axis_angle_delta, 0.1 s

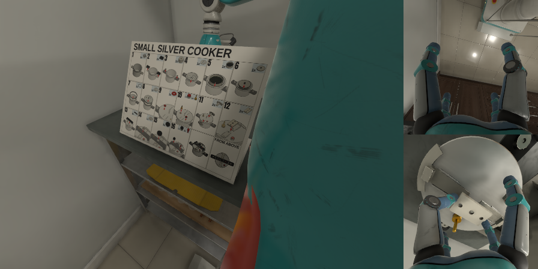R 393 -603 155, 2 3 -100, 5 100 4, 64, tips 0 -38 123, 76 0 122, 0 39 123, -85 0 118. L 301 298 151, 0 0 -100, -50 -87 0, 126, tips 0 73 123, 73 0 123, 0 -73 123, -73 0 123. Base. Head -60 38. Camera 119 -75 294, 39 -68 -62, -87 -50 0

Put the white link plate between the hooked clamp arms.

right position: 0.0 0.0 -0.1; gripper: 4.9; thumb: 0.0 1.0 -0.2; index: 0.0 0.0 0.0; middle: 0.0 -1.4 -0.3; ring: 0.0 0.0 0.0
left position: 0.0 0.0 0.0
base: 0.0 0.0 0.0
head: 0.2 0.0
